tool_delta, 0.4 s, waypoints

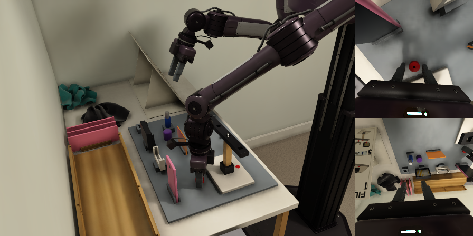R -42 514 1041, -40 91 -15, 34 0 -94, 40. L 33 747 744, 0 100 0, 17 0 99, 45. Base. Camera 777, -3 56 83, 100 6 0

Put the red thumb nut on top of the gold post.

R500500500 L500500502500500500460 B500500500
